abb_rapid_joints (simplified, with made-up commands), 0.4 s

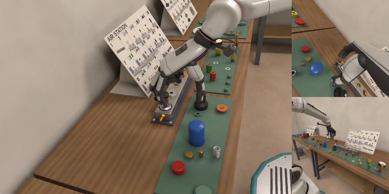R joints -18 -3 102 -11 51 -18, 590 201 122, 1 -1 -100, 93 37 1, 94, tips 22 3 177, 34 117 178, 9 121 178, -14 57 94, -30 56 84. Torso joints 249. Base. Camera 396 801 598, 38 -72 -58, -92 -37 -13
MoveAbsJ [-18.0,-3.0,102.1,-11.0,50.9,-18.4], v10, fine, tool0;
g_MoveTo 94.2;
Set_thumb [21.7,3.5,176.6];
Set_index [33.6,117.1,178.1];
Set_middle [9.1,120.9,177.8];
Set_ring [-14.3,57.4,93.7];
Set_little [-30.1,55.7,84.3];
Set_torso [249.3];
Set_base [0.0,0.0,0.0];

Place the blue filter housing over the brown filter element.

MoveAbsJ [-21.0,-6.9,106.2,-0.7,53.1,-36.6], v200, fine, tool0;
g_MoveTo 78.0;
Set_thumb [21.7,10.7,176.7];
Set_index [33.6,113.3,178.0];
Set_middle [9.1,113.7,177.9];
Set_ring [-14.4,57.5,94.0];
Set_little [-29.7,55.7,84.2];
Set_base [-0.2,-0.2,0.0];
